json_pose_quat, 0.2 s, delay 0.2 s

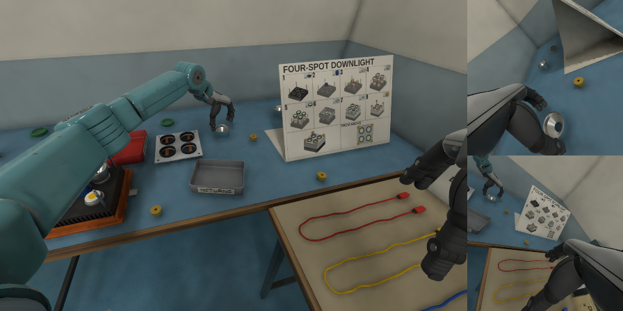R 399 -93 250, 0 0 -100, 100 0 0, 96, tips 15 -12 123, 21 106 124, 4 106 125. L 727 360 57, 0 0 -100, -97 23 0, 73, tips 15 -3 124, 21 -91 125, 4 -91 125. Base. Camera 201 39 438, 67 35 -66, 46 -89 0
{"right": {"position": [0.399, -0.093, 0.250], "rotation": [0.000, 0.707, 0.707, 0.000], "gripper": 0.096, "thumb": [0.015, -0.012, 0.123], "index": [0.021, 0.106, 0.124], "middle": [0.004, 0.106, 0.125]}, "left": {"position": [0.727, 0.360, 0.057], "rotation": [0.001, -0.620, 0.785, 0.001], "gripper": 0.073, "thumb": [0.015, -0.003, 0.124], "index": [0.021, -0.091, 0.125], "middle": [0.004, -0.091, 0.125]}, "base": [0.000, 0.000, 0.000]}

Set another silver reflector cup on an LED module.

{"left": {"position": [0.730, 0.363, 0.045], "gripper": 0.074, "middle": [0.004, -0.092, 0.125]}}
